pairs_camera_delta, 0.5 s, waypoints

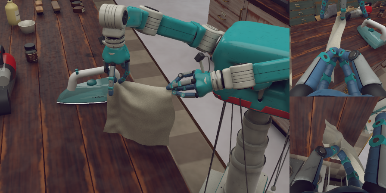R -88 -54 1076, 1 82 57, 98 11 -16, 0, tips 0 -5 123, 84 0 118, 0 7 123, -76 0 121. L 84 -27 1036, -94 15 30, -9 -97 23, 0, tips 0 6 124, 7 0 127, 0 -6 126, -6 0 125. Camera 819, 0 -82 -57

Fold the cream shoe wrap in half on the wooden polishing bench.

R: position x=-10 y=+44 z=+6 rotation rx=+0.0 ry=+0.0 rz=+0.1 thumb thumb_x=+0 thumb_y=+22 thumb_z=-16 index index_x=+1 index_y=+0 index_z=-1 middle middle_x=+0 middle_y=-30 middle_z=-25 ring ring_x=+0 ring_y=+0 ring_z=+0 | L: position x=-10 y=+50 z=-2 thumb thumb_x=+0 thumb_y=-18 thumb_z=-11 index index_x=-29 index_y=+0 index_z=-20 middle middle_x=+0 middle_y=+29 middle_z=-20 ring ring_x=+28 ring_y=+0 ring_z=-19
